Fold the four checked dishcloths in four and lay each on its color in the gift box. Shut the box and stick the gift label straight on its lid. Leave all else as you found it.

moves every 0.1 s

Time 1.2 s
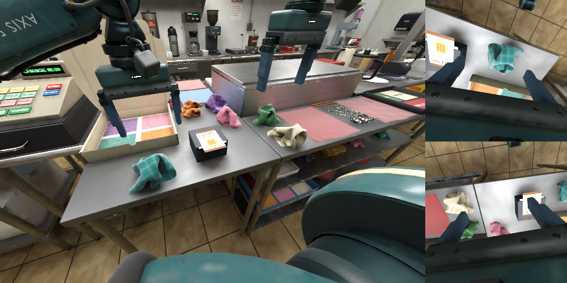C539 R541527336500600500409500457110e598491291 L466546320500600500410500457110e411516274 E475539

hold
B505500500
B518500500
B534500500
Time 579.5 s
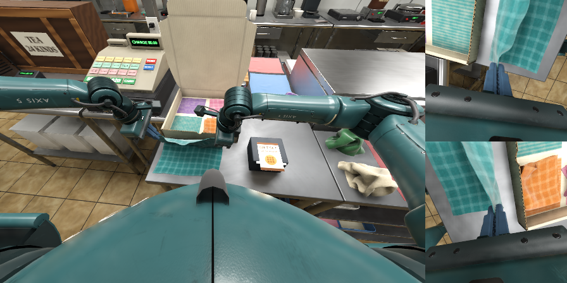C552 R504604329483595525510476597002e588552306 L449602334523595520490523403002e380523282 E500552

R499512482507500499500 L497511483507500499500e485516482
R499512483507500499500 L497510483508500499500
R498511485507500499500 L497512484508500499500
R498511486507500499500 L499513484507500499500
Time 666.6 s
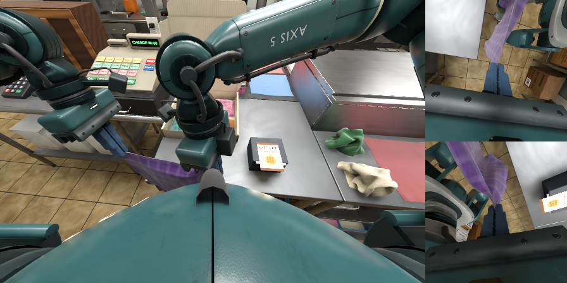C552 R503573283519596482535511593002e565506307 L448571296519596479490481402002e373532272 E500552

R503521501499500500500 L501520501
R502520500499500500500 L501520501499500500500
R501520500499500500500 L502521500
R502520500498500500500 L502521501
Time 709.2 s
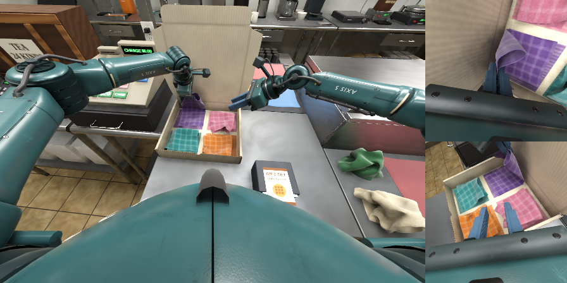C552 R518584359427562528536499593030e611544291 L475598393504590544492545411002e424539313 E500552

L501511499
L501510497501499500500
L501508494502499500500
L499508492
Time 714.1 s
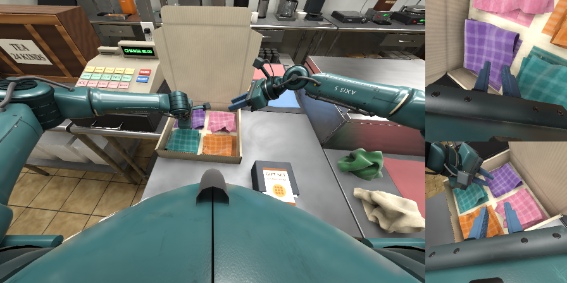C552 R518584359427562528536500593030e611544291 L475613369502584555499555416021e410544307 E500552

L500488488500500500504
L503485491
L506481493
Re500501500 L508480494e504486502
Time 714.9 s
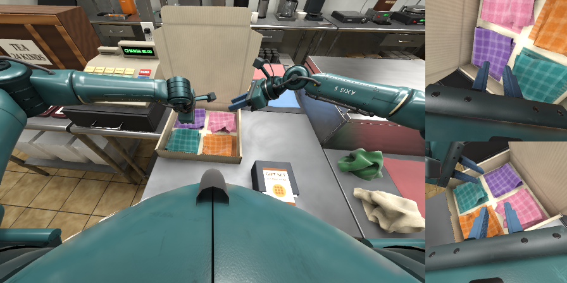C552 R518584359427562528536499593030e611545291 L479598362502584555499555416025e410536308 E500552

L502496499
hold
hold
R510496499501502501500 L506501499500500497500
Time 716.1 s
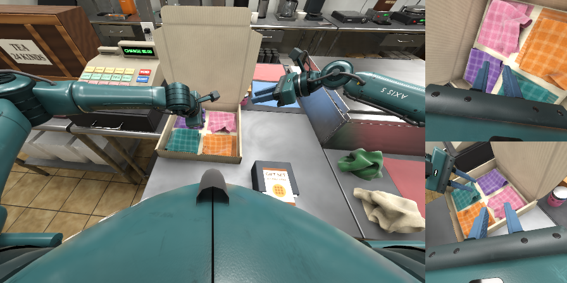C552 R538575358426555539546499589030e623544277 L491599359524579556512555417025e407541306 E500552

R521491500501504502500 L518514500501501491500
R521492500501504502500 L520517501501501492500
R522492499501503503500 L519517502501501492500
R521492499501503503500 L519517502501501491500
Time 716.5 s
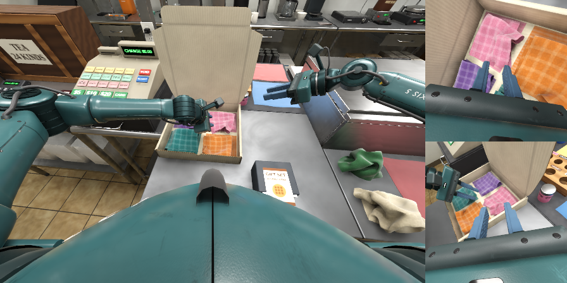C552 R548571358426552544551499586030e626543270 L499606360534575557517554418025e410549307 E500552

R521492500501504503500 L519516502501501491500
R521493500501504503500 L518515501501501491500
R520493500502503502500 L517514500502501492500e506516499
R512495500501502501500 L510509500501500495500
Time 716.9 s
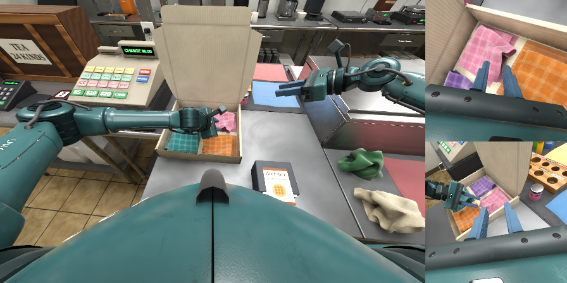C552 R556568357427548549555499583030e629543264 L506612360543570557522553418025e413557306 E500552

L503502500
R500499500 L500499500
hold
L500501500
L502503502
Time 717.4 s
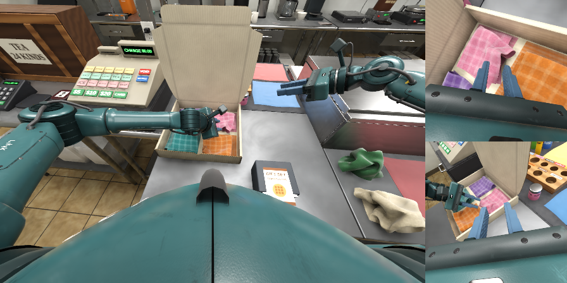C552 R557567357427548549556500583030e629542263 L507612360544569558524553419025e413557306 E500552

L505504503
L506505504
L506506504
L505507504
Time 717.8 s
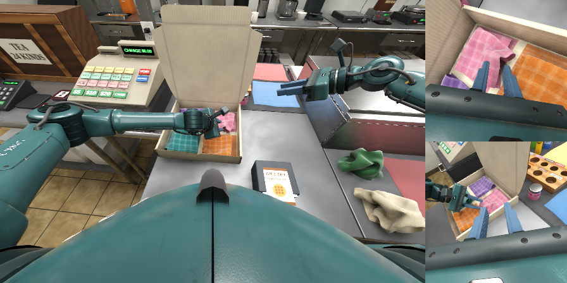C552 R557567357427548549556500583030e629542263 L509615361544569558524553419025e416559307 E500552

L504507505
L504507506
L504507507
L504507506
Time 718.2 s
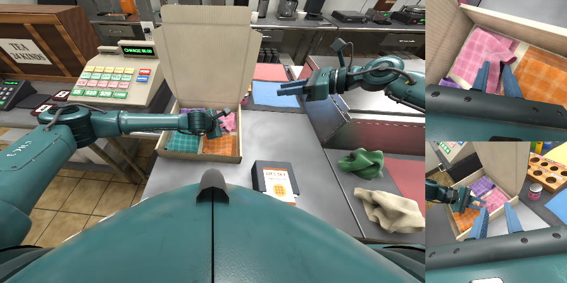C552 R557567357427548549556500583030e629542263 L511617364544569558523553419025e419560308 E500552

L504507505
L502504503
L501501501
hold
hold
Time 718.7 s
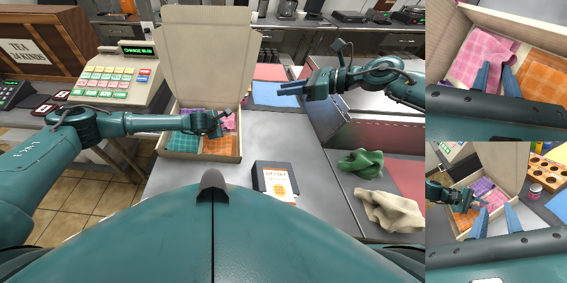C552 R557567357427548549556500583030e629542263 L512619365544569558524553419025e421561308 E500552

L500500500500500500490
L500500501500500500490
L500499501500500500490
L500499501500500500497
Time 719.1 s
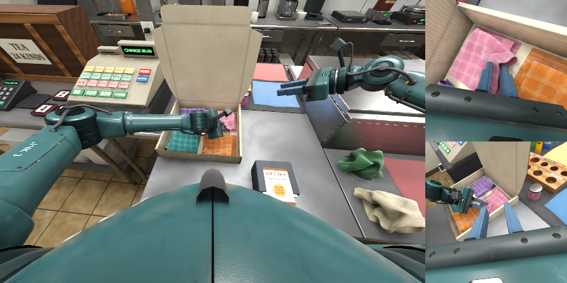C552 R557567357427548549556500583030e629542263 L512619366544569558524553419013e421561308 E500552

hold
L500500500
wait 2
L499500500
L499500500500500500504
hold
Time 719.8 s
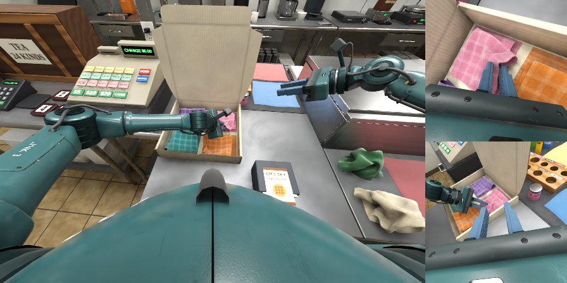C552 R557567357427548549556500583030e629542263 L512619366544569558524553419013e421561308 E500552

hold
L500500501500500500497
hold
hold
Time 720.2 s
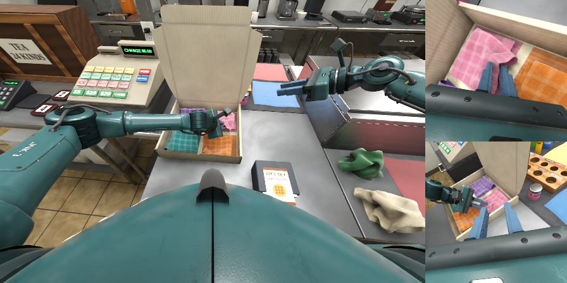C552 R557567357427548549556500583030e629542263 L512619366544569558524553419014e421561308 E500552

hold
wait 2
L501502501
L502502502
L501502502
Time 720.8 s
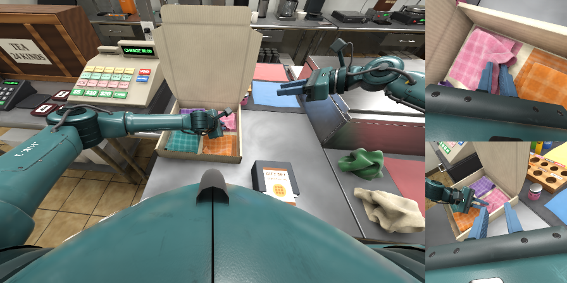C552 R557567357427548549556500583030e629542263 L513620366544569557523553418014e421561308 E500552

L500501501
hold
L500500500500500500493
L500500500500500500493
L500500500500500500493
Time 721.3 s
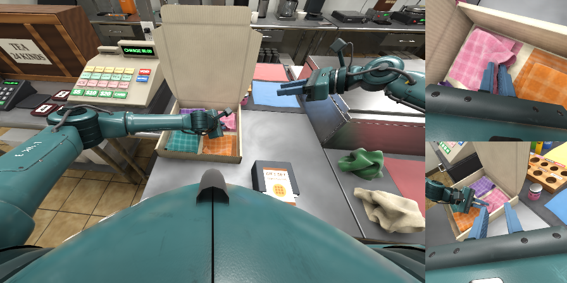C552 R557567357427548549556500583030e629542263 L513620367544569557523553418005e422561308 E500552

hold
L500500500500500500495
hold
hold
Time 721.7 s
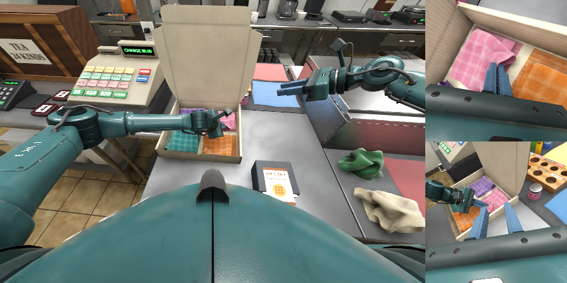C552 R557567357427548549556500583030e629542263 L513620366544569557523553418002e422561308 E500552

hold
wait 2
L499496501500502505500
L499492502500503509500
L499491503499503510500
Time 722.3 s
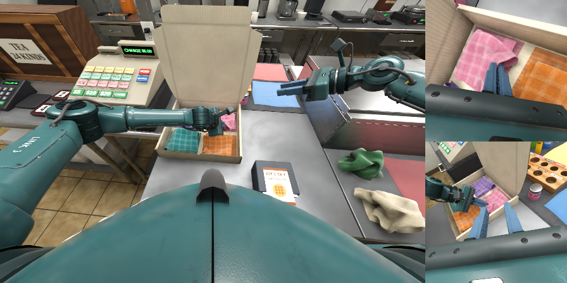C552 R557567357427548549556500583030e629542263 L512618367540572556517555418002e423558309 E500552

L499491503499503511500
L499491504500503510500
L500492504500502509500e512484506
L500492504499502508500e511484505
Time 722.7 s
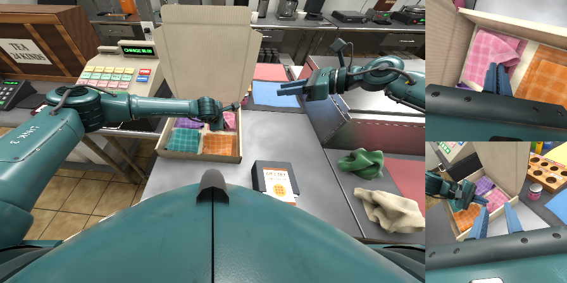C552 R557567357427548549556500583030e629542263 L512614369531578554506556417002e428551312 E500552

L500492504499503508500e510486504
L500492504499503508500
L499492504500502508500
L500492504500502508500
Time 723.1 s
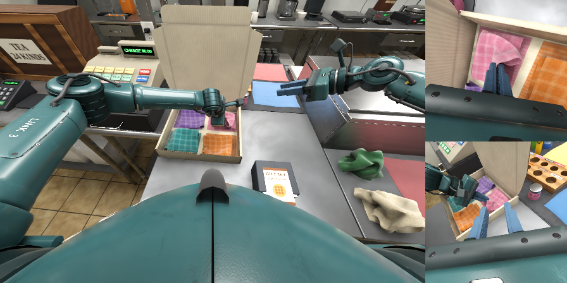C552 R557567357427548549556500583030e629542263 L512611371523582553496555417002e432546314 E500552

L499493504499502507500
L500496503499502505500
hold
L500499500
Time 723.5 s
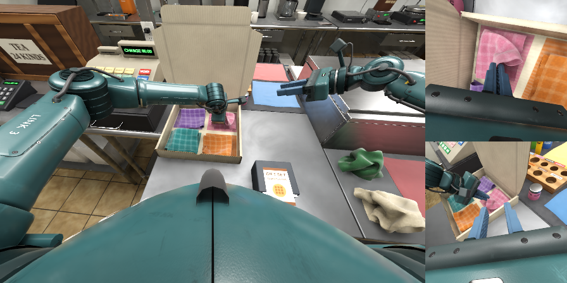C552 R557567357427548549556500583030e629542263 L512609372520583552491554416002e435543314 E500552

hold
hold
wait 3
L500497503499498501500
L501493506499497501500
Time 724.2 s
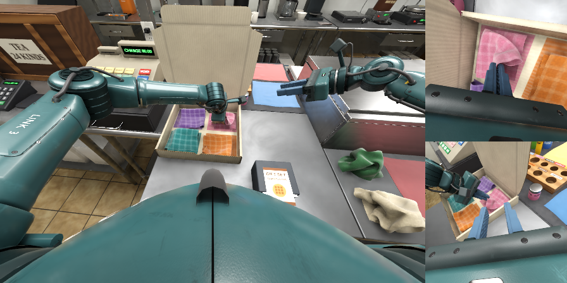C552 R557567357427548549556500583030e629542263 L512609372519583552491554416002e435543314 E500552

L501491507498496502500
L500491507498496502500
L500491507498496502500
L500491507498496502500
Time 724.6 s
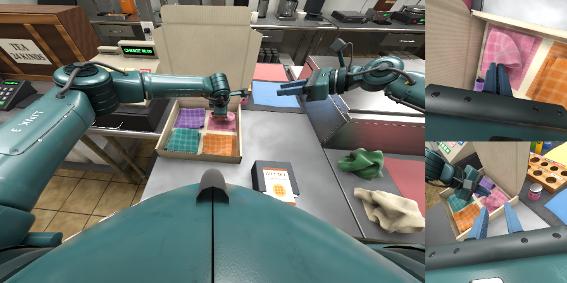C552 R557567357427548549556500583030e629542263 L512605375513586550495551414002e439541315 E500552

L500491507498496502500
L500492507498496503500
L500492507498496503500
L501491506498496502500
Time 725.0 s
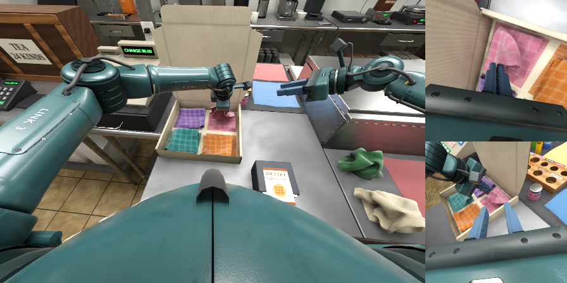C552 R557567357427548549556500583030e629542263 L512602378508587548498548412002e444539315 E500552

L501491507497497501500
L501492509496497501500
L501493510497497502500
L502493509497497502500
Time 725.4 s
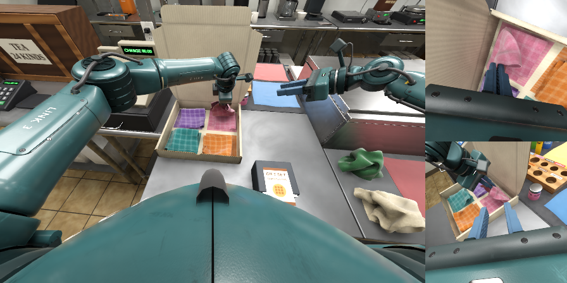C552 R557567357427548549556500583030e629542263 L512598382503590544502544410002e450538314 E500552

L502493509497497501500
L501493509497497501500
L501493509496497502500
L501494509496497502500
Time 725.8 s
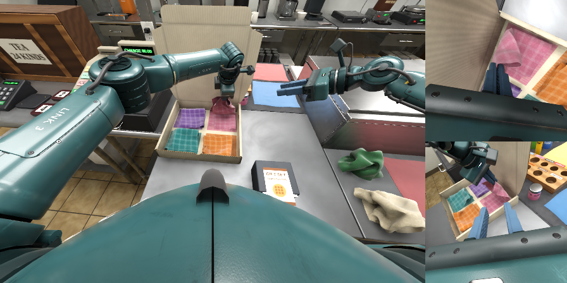C552 R557567357427548549556500583030e629542263 L513594386499592539505539408002e459538313 E500552

L501497505
L500499501
hold
hold
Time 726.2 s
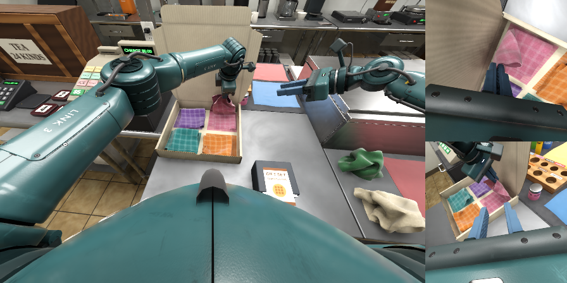C552 R557567357427548549556500583030e629542263 L513594387498593537506537407002e463538312 E500552

hold
hold
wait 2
L500504501501500500500
L501508501502500501500
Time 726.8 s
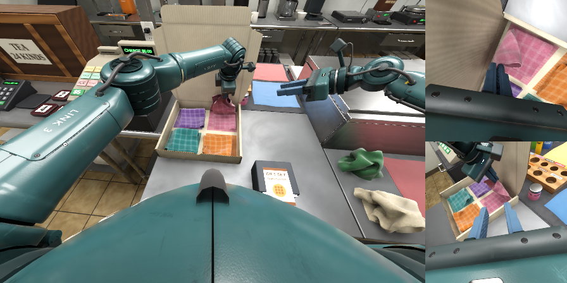C552 R557567357427548549556500583030e629542263 L513594387498592538506538408002e463538312 E500552

L502509501502500501500
L503508501502500501500
L502508500502500501500
L502509500502500501500
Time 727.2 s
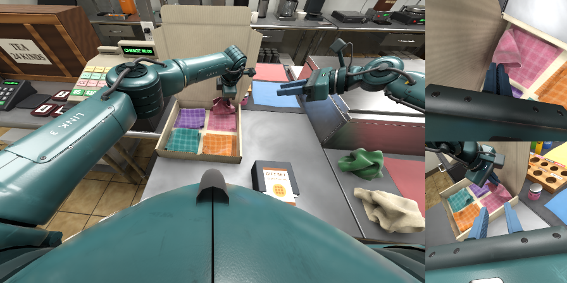C552 R557567357427548549556500583030e629542263 L514598388496591541506541409002e464540312 E500552

L502509500502500501500
L502509500502500501500
L502509498502500502500
L503509495502500502500
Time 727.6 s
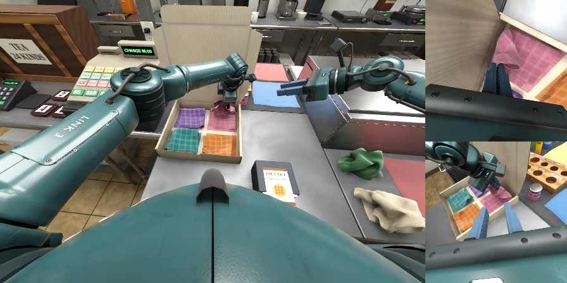C552 R557567357427548549556500583030e629542263 L515602387494590544505544410002e465542311 E500552

L503509494502500502500
L502509495502499502500
L502508495501499502500
L503508495501499502500
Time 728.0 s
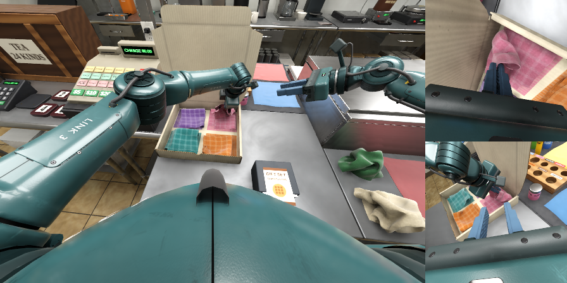C552 R557567357427548549556500583030e629542263 L516606385491588546504547412002e465543311 E500552

L502508494502499502500
L502509493502500503500
L502509494502500503500
L503508494501499502500
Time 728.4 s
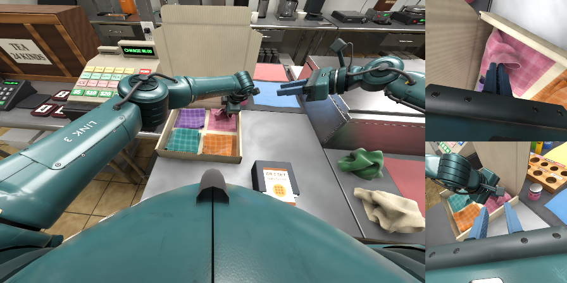C552 R557567357427548549556500583030e629542263 L517609383488587548503549413002e466545311 E500552

L502508494501499501500
L502508494501499501500
L502508494502499501500
L502508494
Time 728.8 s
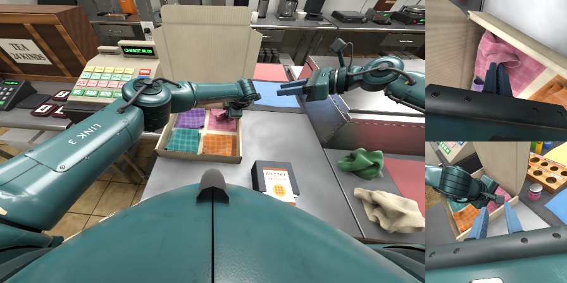C552 R557567357427548549556500583030e629542263 L518613380485585550504551414002e467546310 E500552

L501508494501500502500
L501508494501500502500
L502508494502499501500
L501508494502499501500
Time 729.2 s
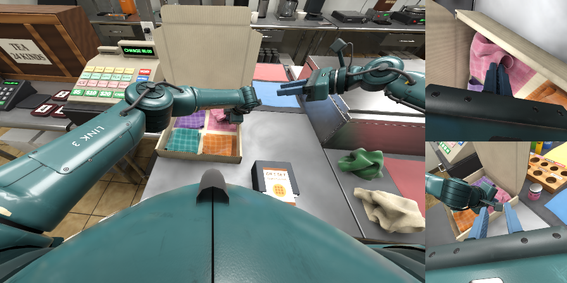C552 R557567357427548549556500583030e629542263 L519616377483584552503553415002e468548310 E500552

L501507494501499501500
L500506495501500501500
L497504497
L492502498500502499500
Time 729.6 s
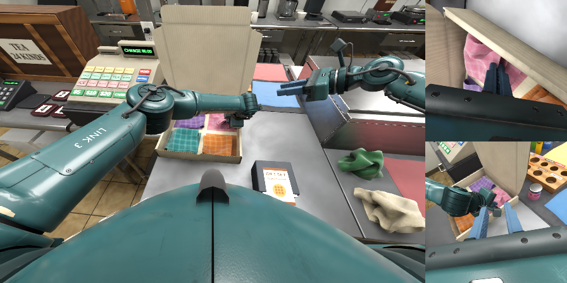C552 R557567357427548549556500583030e629542263 L518619375482583553502554416002e467549310 E500552

L490501500
L491501500500503499500
L492501499500503499500
L491500499500503498500
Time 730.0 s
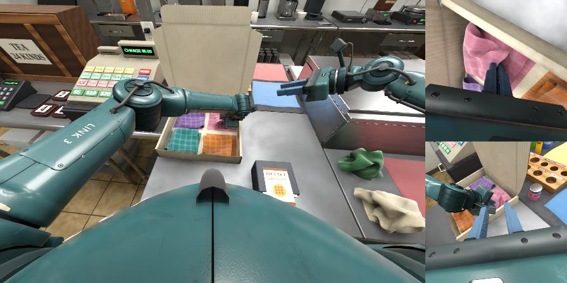C552 R557567357427548549556500583030e629542263 L514619375486583554500554416002e460547312 E500552

L491500499500503498500
L492500499
L495500499500501499500
hold
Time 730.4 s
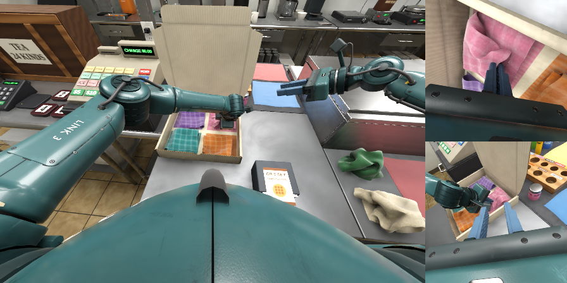C552 R557567357427548549556500583030e629542263 L511619374489583554499554416002e455546313 E500552

hold
hold
hold
L500498501500502498500
L500496501500503495500
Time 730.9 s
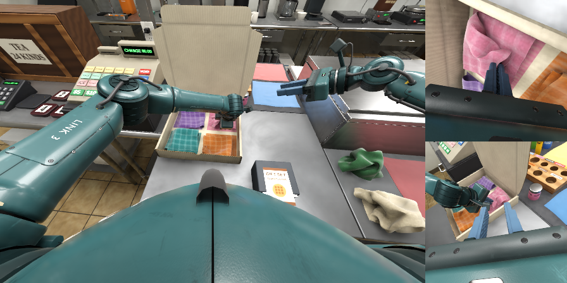C552 R557567357427548549556500583030e629542263 L511619374490583554499554416002e453546313 E500552

L499494501500504493500
L499495499500504492500
L499495499500504493500
L500495499500504493500
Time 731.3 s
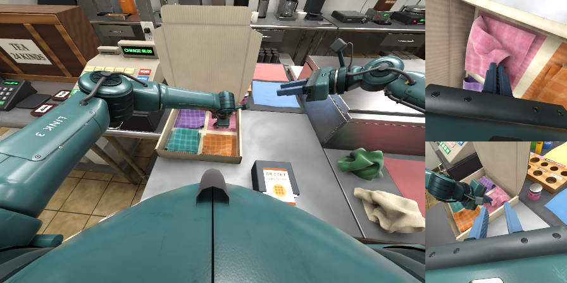C552 R557567357427548549556500583030e629542263 L511617374503584554500554416002e446544314 E500552

L500497498501502495500
L499500495502500497500
L499502494502499498500
L499502495502499498500
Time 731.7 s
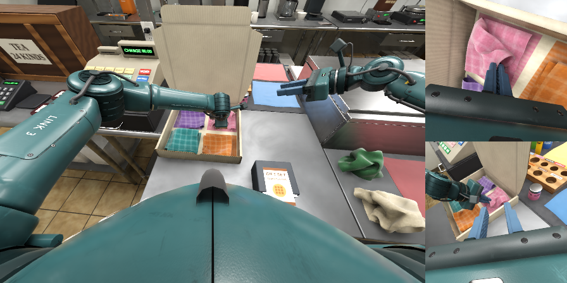C552 R557567357427548549556500583030e629542263 L511616372509582556502556417002e441544314 E500552

L499502497
hold
L500500500
hold
hold
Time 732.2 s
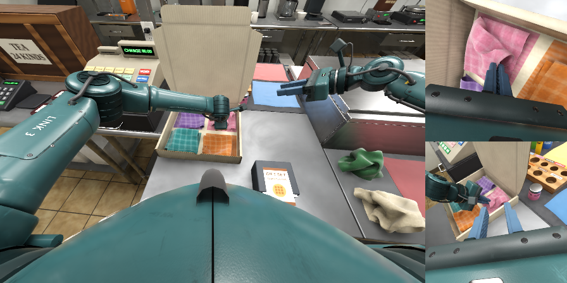C552 R557567357427548549556500583030e629542263 L510617372509582557503557418002e440545314 E500552

L501502501
L501505501
L501506501
L501505501500500500516
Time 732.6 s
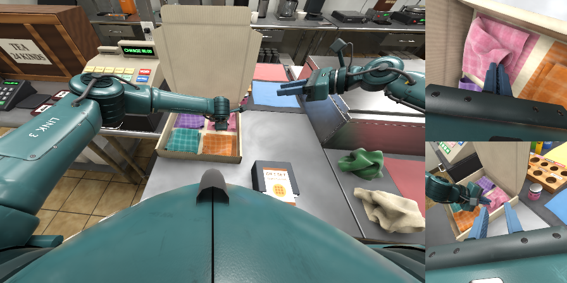C552 R557567357427548549556500583030e629542263 L511619372509582557503557418002e441546314 E500552

hold
hold
hold
hold
L500499501
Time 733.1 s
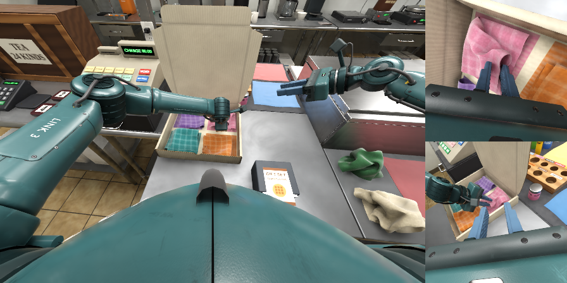C552 R557567357427548549556500583030e629542263 L511619372509582557503557418018e442546314 E500552

hold
hold
L500499500
L500499496
L500500492
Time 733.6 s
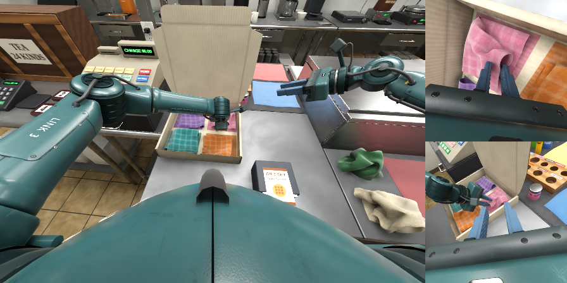C552 R557567357427548549556500583030e629542263 L511618372509582557503557418018e441546314 E500552

L499500490e499495501
L498498489500500500504
L497495490
L496492491
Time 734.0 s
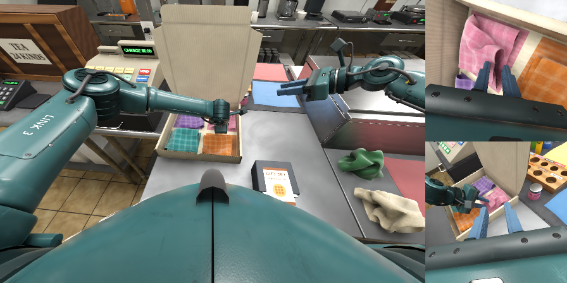C552 R557567357427548549556500583030e629542263 L510617367509582557503557418022e439543314 E500552

L497491491
L497491491
L496491491
L496490491500500501505
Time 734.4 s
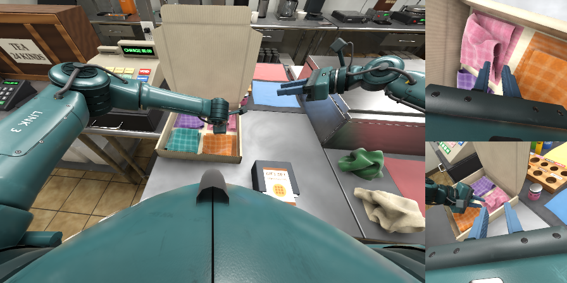C552 R557567357427548549556500583030e629542263 L509613363510582557503557418022e436540314 E500552

L493486489
L491481488500500500497
L490480489
L490480489
